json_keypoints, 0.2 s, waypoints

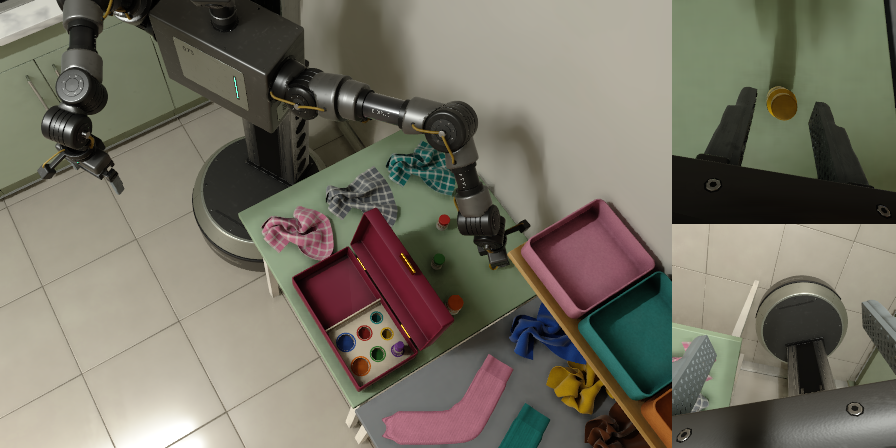R 540 -17 405, 0 0 -100, 0 -100 0, 110. L 74 874 87, -24 29 -93, 78 62 0, 41. Base. Camera 889 772 1753, -36 -18 -91, -51 86 3
{"right": {"points": [540.0, -16.7, 525.1, 539.9, 48.3, 405.1, 539.9, -81.7, 405.1]}, "left": {"points": [102.6, 838.9, 198.4, 98.1, 892.9, 87.1, 50.6, 855.2, 87.2]}, "base": [0.0, 0.0, 0.000]}

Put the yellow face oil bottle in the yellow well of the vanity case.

{"right": {"points": [540.2, -16.8, 525.0, 540.2, 48.2, 405.0, 540.2, -81.8, 405.0]}, "left": {"points": [100.0, 842.8, 188.7, 93.7, 894.5, 77.1, 50.9, 860.5, 77.2]}}
